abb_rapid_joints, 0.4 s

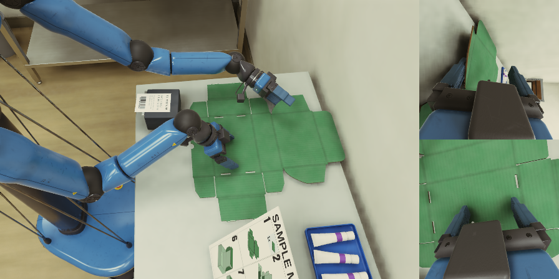R joints -22 13 100 -13 -80 21, 599 -55 901, 58 0 -81, 0 -100 0, 94. L joints 1 37 47 71 -42 -13, 803 92 940, 73 -62 -29, -5 -47 88, 94. Torso joints 673. Base. Camera 482 -560 1827, 5 51 -86, 100 -9 0
T_ROB_R: MoveAbsJ [-22.4,12.8,100.2,-12.9,-80.0,20.8], vmax, fine, tool0;
T_ROB_R: g_MoveTo 94.0;
T_ROB_L: MoveAbsJ [1.5,37.4,46.9,71.3,-42.4,-12.9], vmax, fine, tool0;
T_ROB_L: g_MoveTo 94.0;
Set_torso [673.0];
Set_base [0.0,0.0,0.0];

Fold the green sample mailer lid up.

T_ROB_R: MoveAbsJ [-22.1,12.8,98.9,-12.0,-79.5,20.1], vmax, fine, tool0;
T_ROB_L: MoveAbsJ [1.6,36.5,47.7,76.8,-42.0,-19.8], vmax, fine, tool0;
Set_base [0.0,-0.1,0.0];
